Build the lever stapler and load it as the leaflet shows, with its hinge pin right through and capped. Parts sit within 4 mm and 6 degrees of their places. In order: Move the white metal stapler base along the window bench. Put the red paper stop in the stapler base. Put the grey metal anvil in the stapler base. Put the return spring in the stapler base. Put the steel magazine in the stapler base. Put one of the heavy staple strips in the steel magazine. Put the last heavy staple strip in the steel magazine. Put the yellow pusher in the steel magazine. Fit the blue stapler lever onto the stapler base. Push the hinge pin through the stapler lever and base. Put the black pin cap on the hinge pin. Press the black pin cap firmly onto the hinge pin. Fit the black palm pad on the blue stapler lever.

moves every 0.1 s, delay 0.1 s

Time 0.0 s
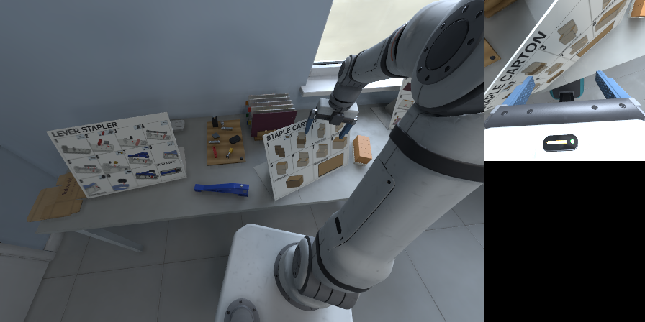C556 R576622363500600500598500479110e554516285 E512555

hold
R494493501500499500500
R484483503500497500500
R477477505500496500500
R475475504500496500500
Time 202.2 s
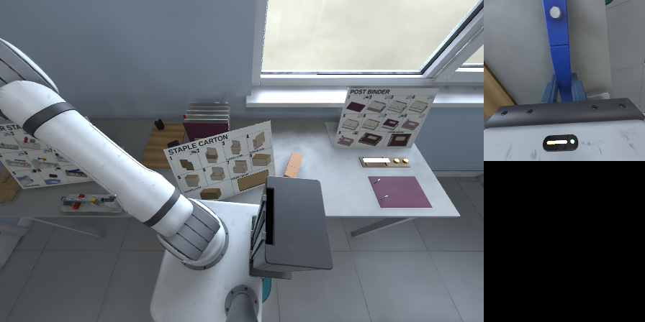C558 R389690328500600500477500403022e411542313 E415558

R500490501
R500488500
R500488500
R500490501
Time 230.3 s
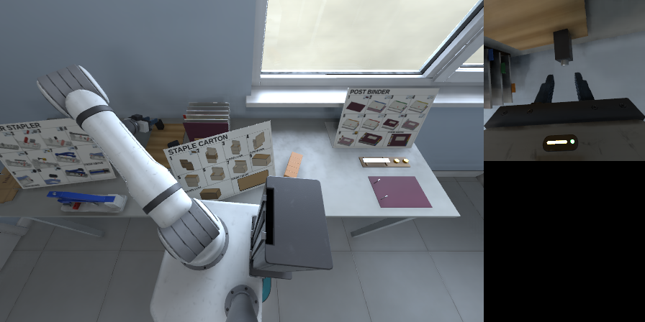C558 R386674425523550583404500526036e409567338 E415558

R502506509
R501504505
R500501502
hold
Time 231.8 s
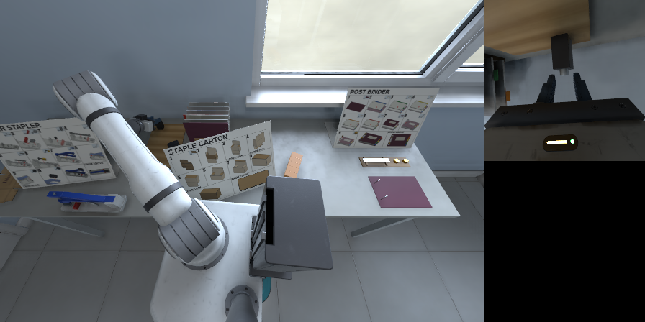C558 R387679431522550584403500526031e409573342 E415558

R501504504
R501503503
hold
hold
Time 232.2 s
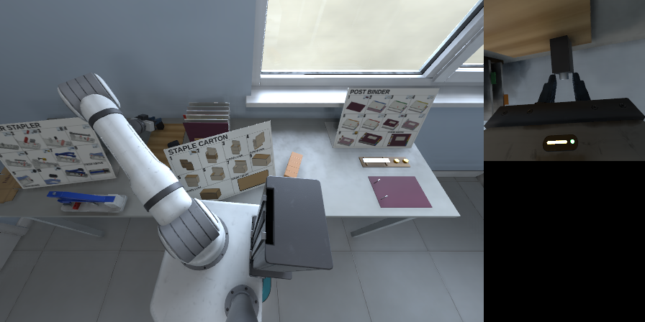C558 R387680432523550584404500526028e409575343 E415558

hold
R500501500500500500496
hold
hold
hold
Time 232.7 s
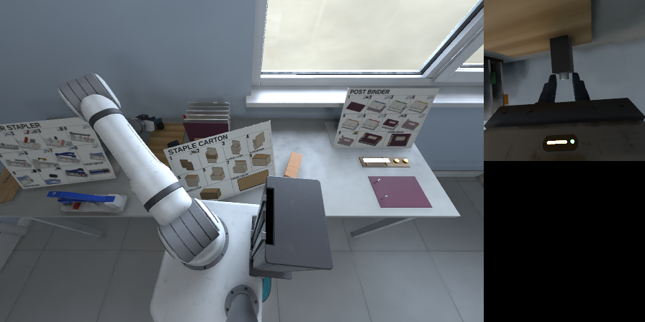C558 R387680432523550584404500526024e409575343 E415558

R500500500500500500496
hold
R499499499
hold
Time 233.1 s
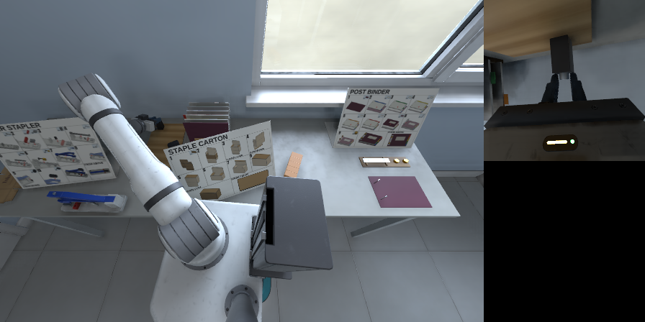C558 R387680432523550584404500526020e409575343 E415558

hold
hold
R500500501500500500480
hold
hold
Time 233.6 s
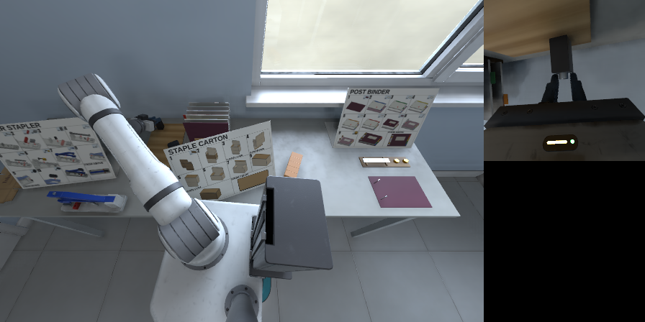C558 R387680432523550584404500526020e409575343 E415558

hold
hold
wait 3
R500498500
R500496500
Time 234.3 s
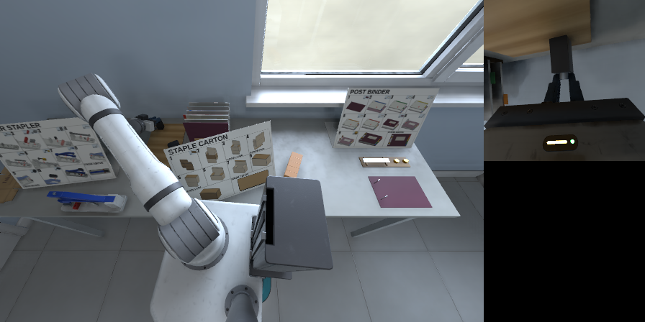C558 R387680432523550584404500526014e409575343 E415558

R500494500
R500492499
R500490499
R501488500
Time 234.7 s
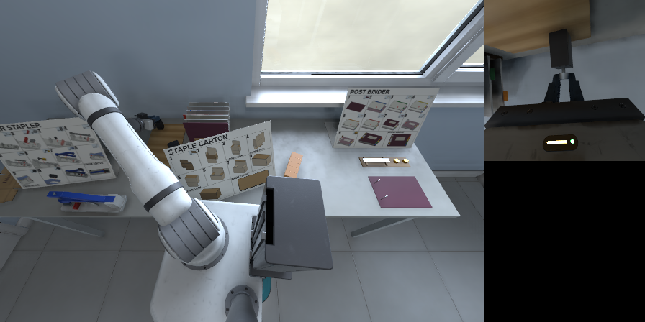C558 R387677432523550584404500526014e410572342 E415558

R501487501
R500487501
R500488500
R500488500
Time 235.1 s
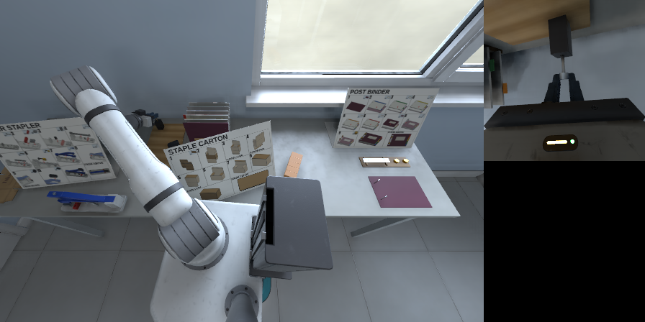C558 R387671432523550584403500526014e411568341 E415558

R500487500
R501488500
R500489500
R500490500
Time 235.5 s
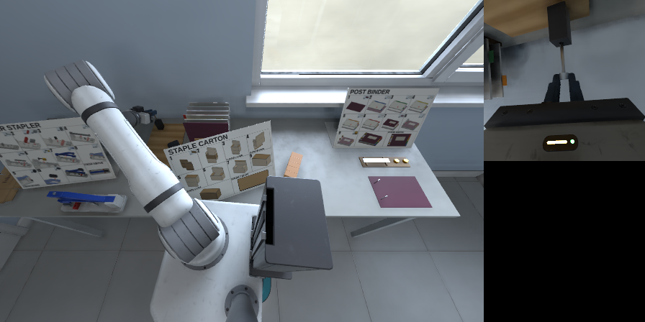C558 R387666432523550584403500526014e413564339 E415558

R500493500
R500496500
R500498500
hold
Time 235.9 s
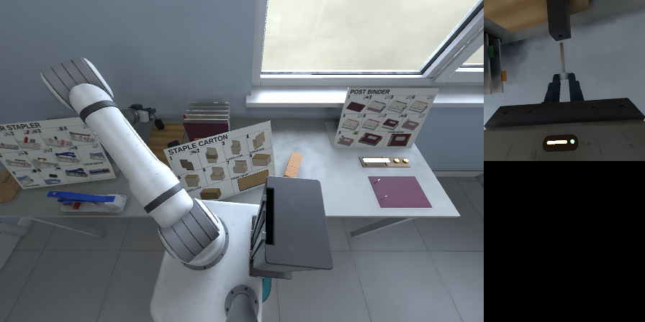C558 R387664432523550584404500526014e413563339 E415558

hold
hold
R500499495498499501500
R500497489496499501500
R499495480493499502500
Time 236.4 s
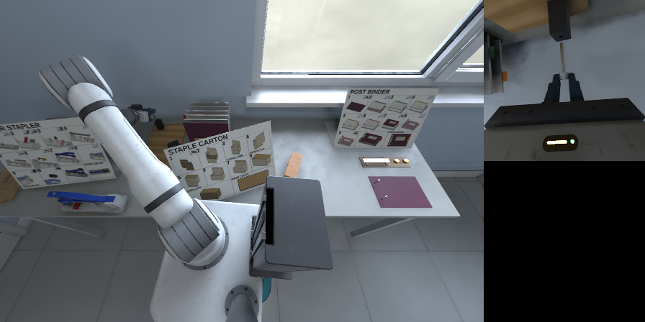C558 R387663429521553582403500525014e414561338 E415558

R498495472490498502500
R497495469488497503500
R496498470487497503500
R495502471486498502500
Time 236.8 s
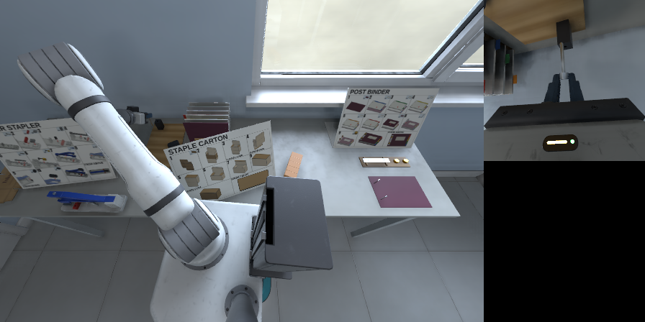C558 R385662418516566574402500522014e416551332 E415558

R493505472485497502500
R493505473485497502500
R494503474486497502500
R495503474486497502500
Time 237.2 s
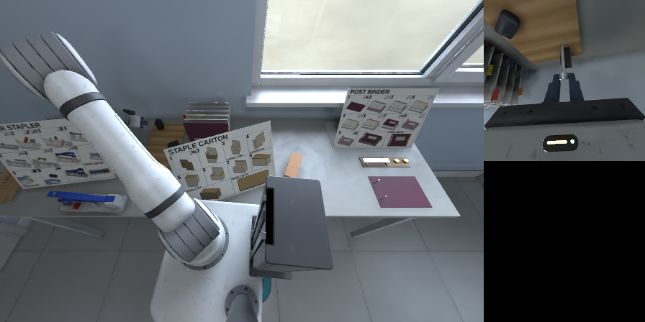C558 R383664406511580559402501517014e418546328 E415558

R495504473486497502500
R495503473485497502500
R494503473485497503500
R493503473486497503500
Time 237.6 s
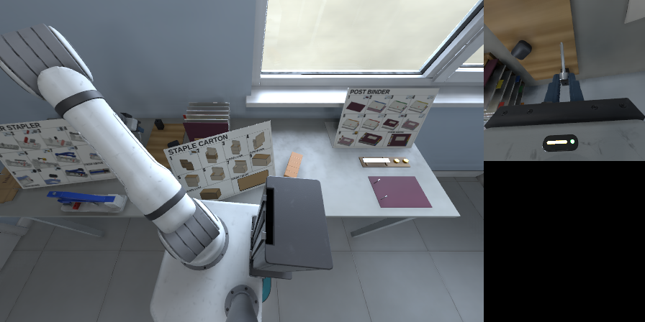C558 R380665393505592539401500512014e420543325 E415558

R493503472486496502500
R493504471485497502500
R494505472485497502500
R494507474485498501500
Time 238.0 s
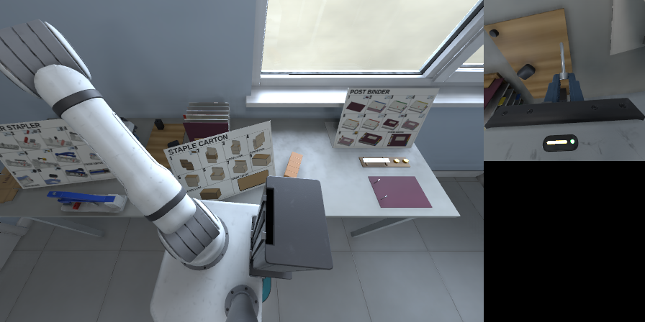C558 R377667382501598521400500508014e421541324 E415558

R494508475485499501500
R494510476485499501500
R494510476485499501500
R494509476485499501500
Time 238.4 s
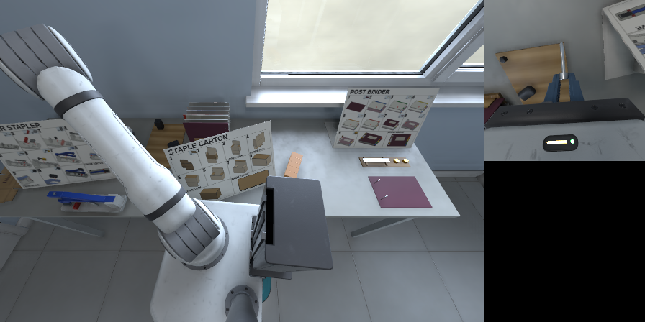C558 R374671371500600500400500506014e419544326 E415558

R493508476485499501500
R494507476485499501500
R494506477485499501500
R494506477485499501500
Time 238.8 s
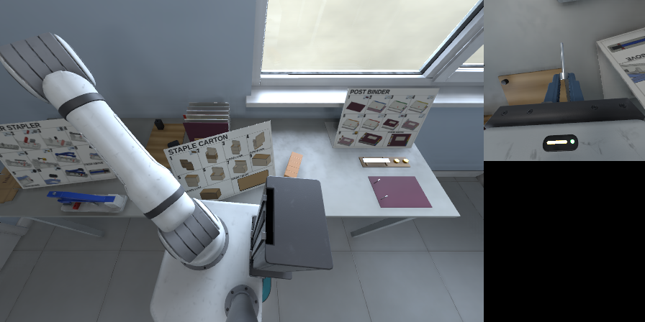C558 R371674361499598478400500505014e417549329 E415558

R494507477485499500500
R494507476486499500500
R494508475486499501500
R494508478488499501500
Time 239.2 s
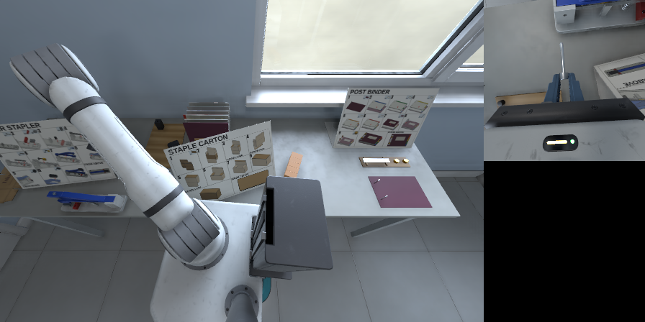C558 R368678349498590456400500503014e413554332 E415558

R495509483491500500500
R496509487
R498510490
R498510492500500501500
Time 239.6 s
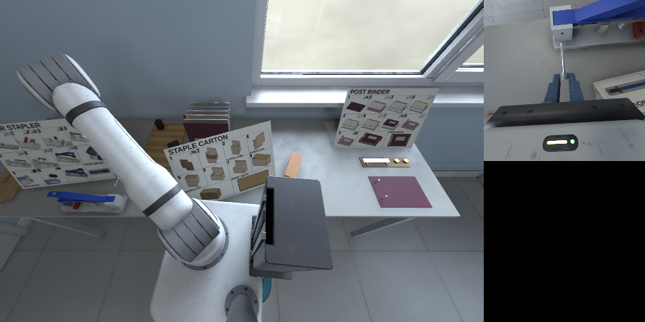C558 R367682344498587451400500503014e410558332 E415558

R498510492
R499510493
R499509493
R499507495
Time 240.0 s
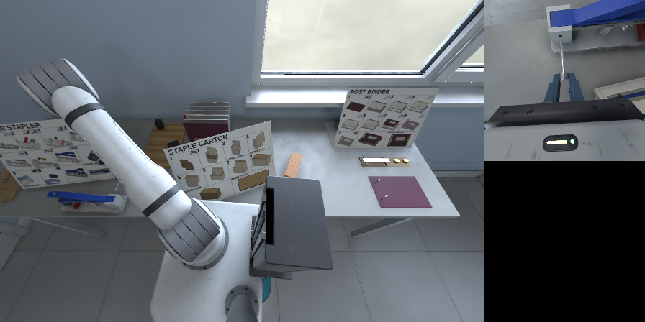C558 R366686341498587451400499503014e408560332 E415558

R499504497
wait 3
R500500500
R500500499
hold
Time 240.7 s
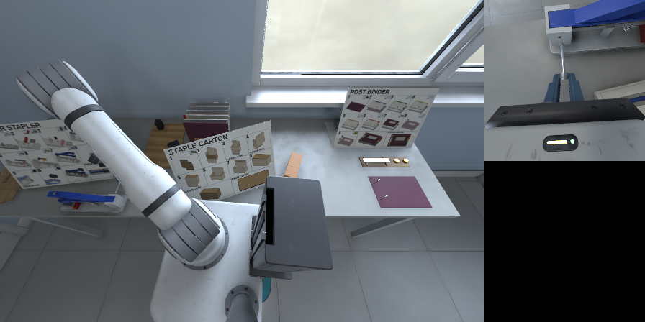C558 R366687340498587451400499503014e408561332 E415558

R500500498
R500501498
R500501498500499500500
R500500498
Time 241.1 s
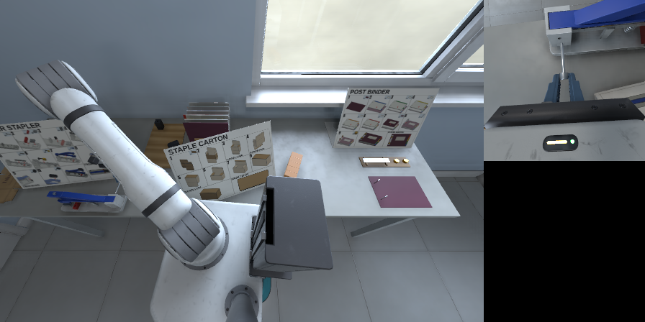C558 R366687340498587451400499503014e407561332 E415558

R500500498
hold
hold
hold
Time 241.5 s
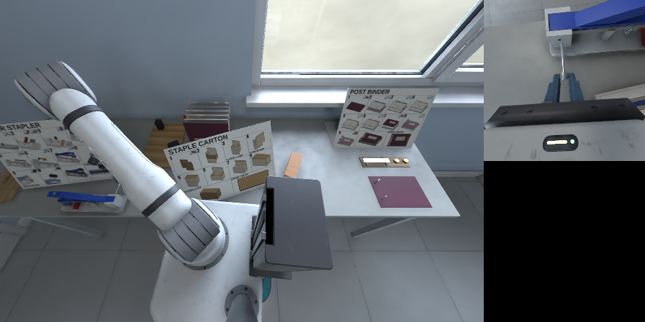C558 R366687339498587451400499502014e407561331 E415558

hold
R501500499
hold
hold
R501500500
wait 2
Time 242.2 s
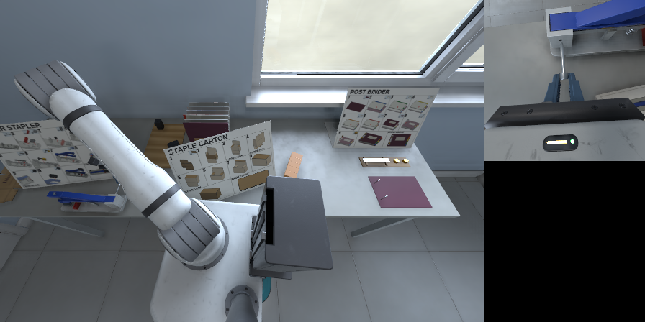C558 R366688339498587451400499502014e407561331 E415558

hold
R500499500
R500498500
hold
R501499499
hold
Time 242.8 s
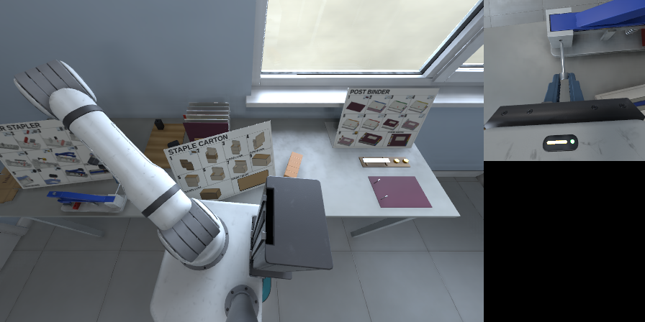C558 R366687339498587451400499502014e407561331 E415558

hold
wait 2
R501500500
hold
R501499499
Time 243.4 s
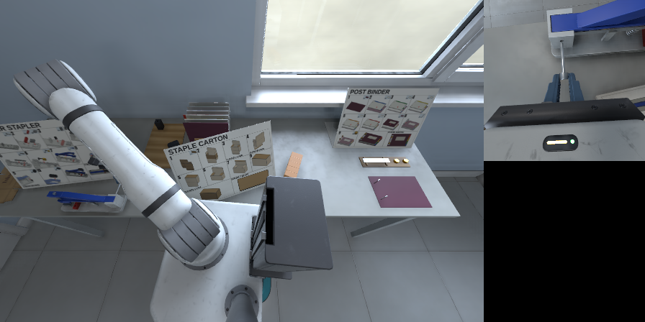C558 R366687339498587451400499502014e407561331 E415558

R500499498
R500500497
R500500497
hold
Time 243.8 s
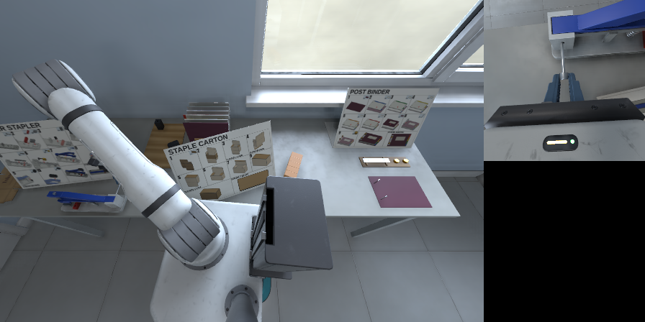C558 R366687338498587451400499502014e407560331 E415558

R500500498
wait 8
R500500499
R499500499
hold
hold
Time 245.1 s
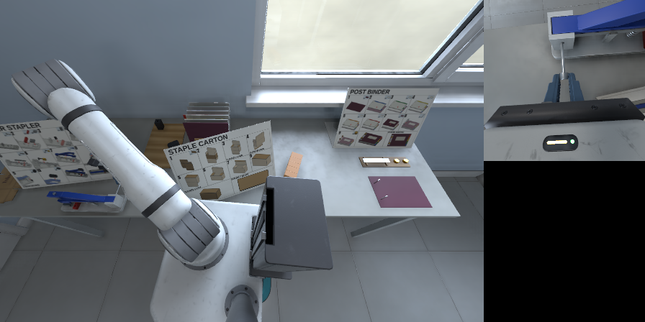C558 R366687338498587451400499502014e407560331 E415558

hold
R499499499
hold
R499499499
R500499498
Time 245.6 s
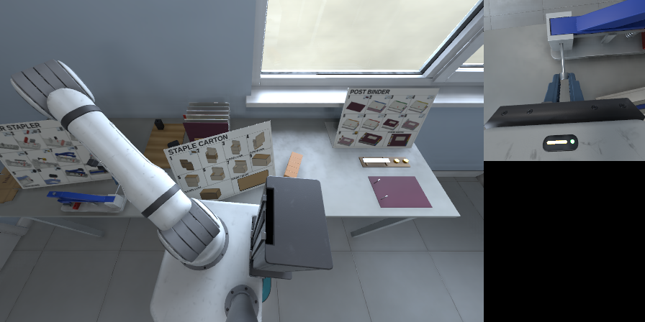C558 R366687337498587451400499502014e407560330 E415558

hold
R500499498
R499499498
hold
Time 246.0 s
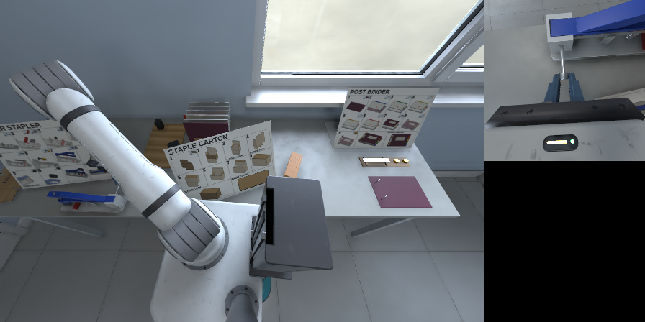C558 R366687337498587451400499502014e407560330 E415558

R500499498
hold
hold
hold
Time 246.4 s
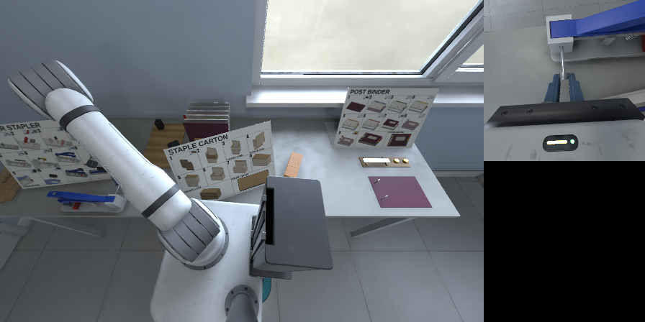C558 R366687336498587451400499502014e407560330 E415558

R500499499
hold
R501499499
R501499498
hold
R500499497
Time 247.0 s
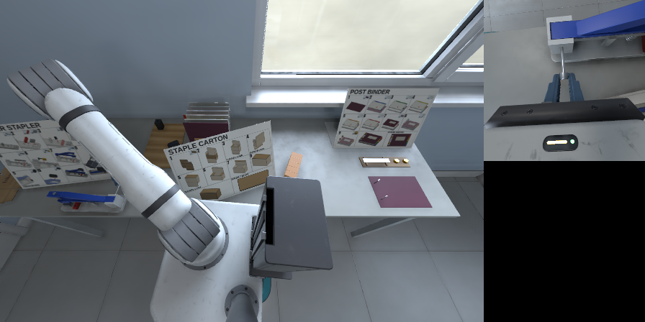C558 R366687336498587451400499502014e407559330 E415558

R500500497
R500500497
hold
R500500499
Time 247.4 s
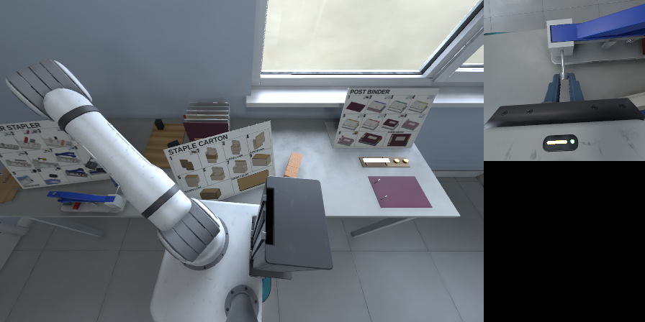C558 R366687334498587451400499502014e407559329 E415558

R500500499
R500500499
R500499499
hold
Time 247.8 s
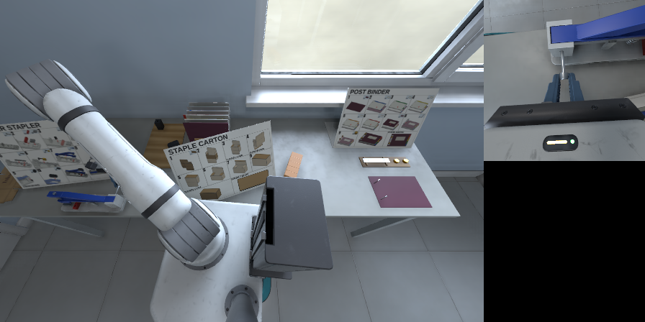C558 R366687334498587451400499502014e407559329 E415558

hold
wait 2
R501500498
R501500497
R500500497
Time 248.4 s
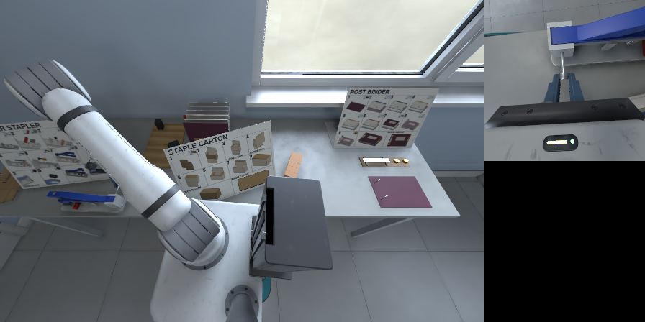C558 R366687333498587451400499502014e406559329 E415558

R500499498
R500499498
R501499497
R501499497
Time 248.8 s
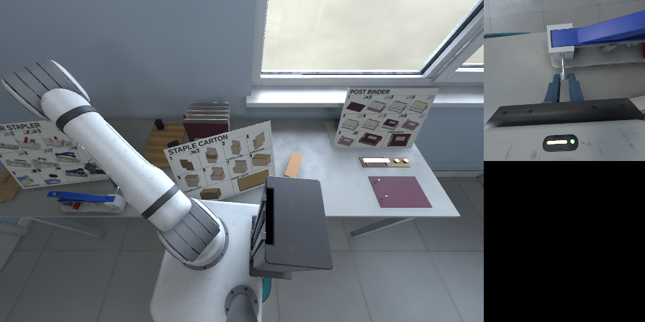C558 R366687332498587451400499502014e406558328 E415558

R500499498
hold
hold
R500499500499500500500
hold
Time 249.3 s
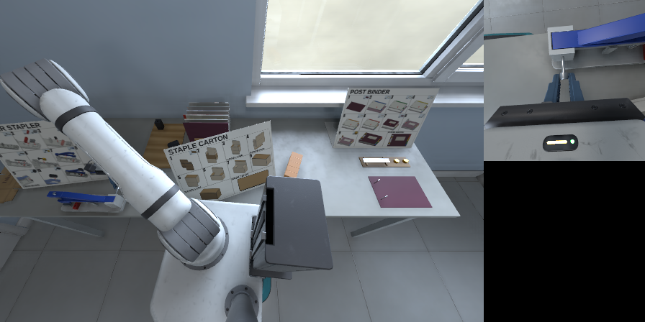C558 R366687332498587451400499502014e406558328 E415558

hold
R500499499
hold
R501499498
R501499498
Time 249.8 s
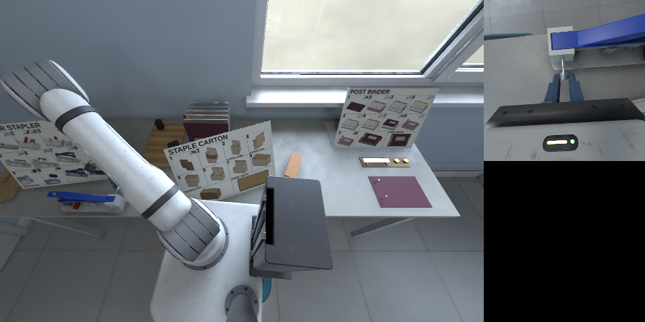C558 R366687331498587450400499502014e406558328 E415558

R501498498
R501498497
hold
hold
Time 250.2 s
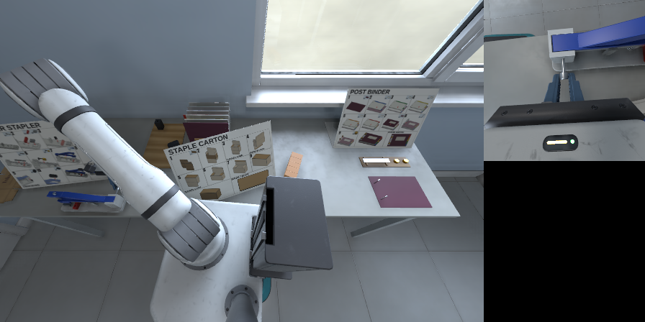C558 R366687331498587451400499503014e406558327 E415558

hold
R500499499
R500500499
R500500498
R500500498
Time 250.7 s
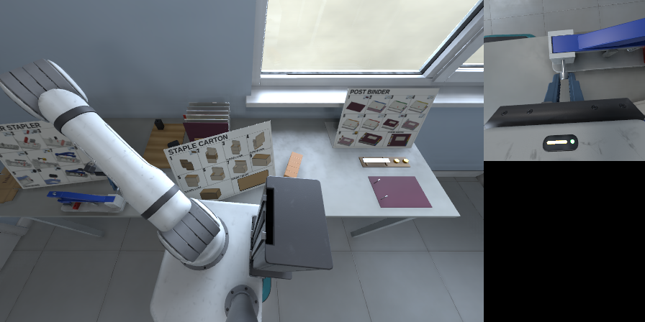C558 R366687330498587450400499502014e406558327 E415558

R499499498
R499500497
hold
R500499498
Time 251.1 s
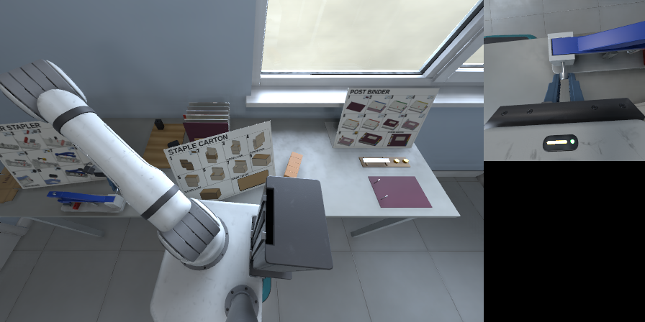C558 R366687329498587450400499502014e406558327 E415558

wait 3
R499499499
R500500498
R500500497
R500500497
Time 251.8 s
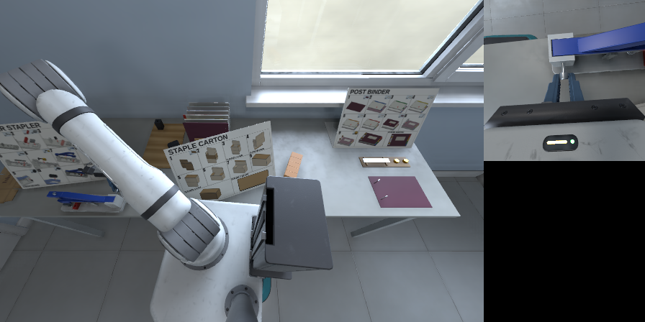C558 R366687329498587450400499502014e405558326 E415558

R500500498
R501500498
hold
hold
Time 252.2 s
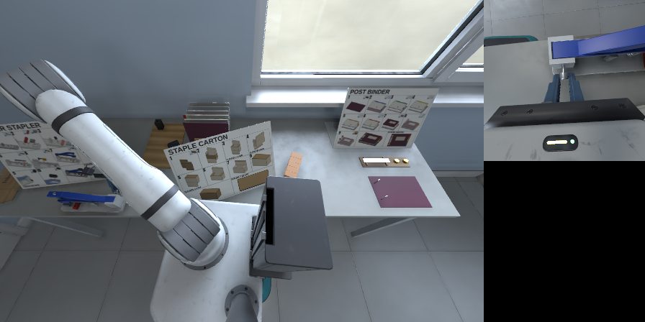C558 R366687328498587450400499502014e405558326 E415558

hold
R501499499
hold
R501499497
R500499496
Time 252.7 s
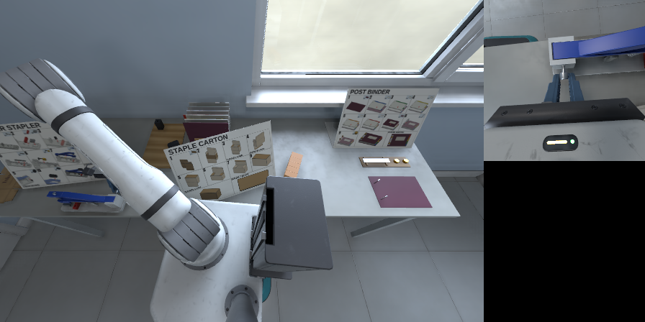C558 R366687327498587450400499503014e406557326 E415558

R500499496
R501500497
R501500497
hold
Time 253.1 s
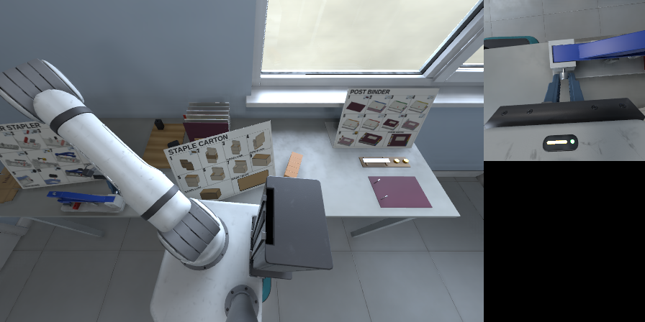C558 R366687326498587450400499503014e405557325 E415558

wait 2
R501499498
hold
R500499498
R500499498
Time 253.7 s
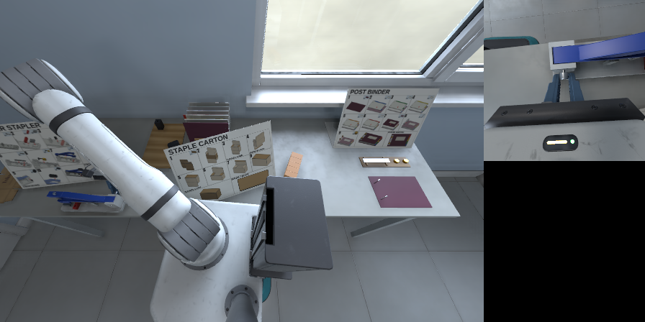C558 R366687326498587450400499503014e405557325 E415558

hold
R501499498
hold
hold
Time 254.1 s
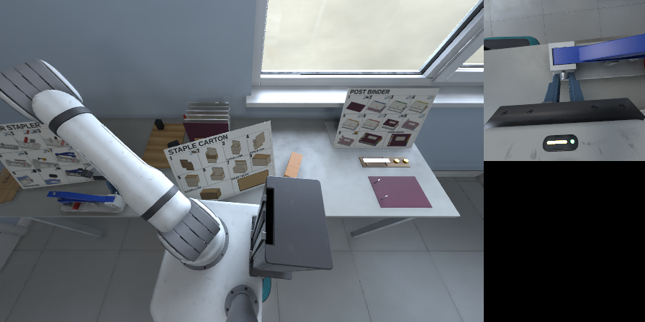C558 R366687325498587450400499502014e405557325 E415558

hold
hold
hold
R500499499
R500499498
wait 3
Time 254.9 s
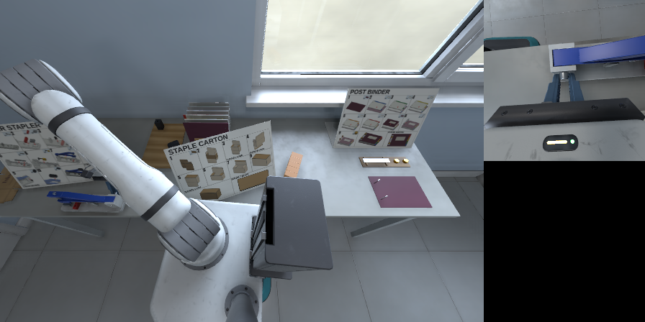C558 R366687325498587450400499502014e405557325 E415558

R501498499
hold
hold
hold
R501498499
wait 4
R501499500
R501499501
hold
R500499502
R500498503
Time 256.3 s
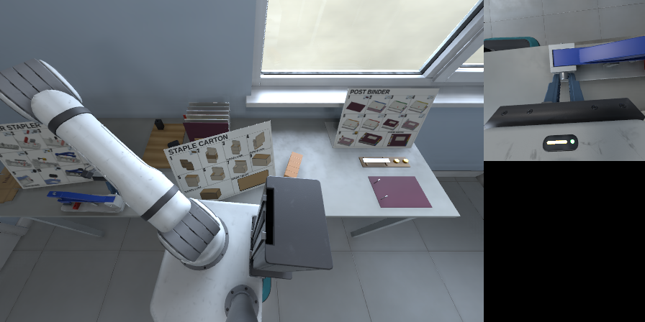C558 R366687325498587450400499503014e405557325 E415558

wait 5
R500498499
hold
R500499498
hold
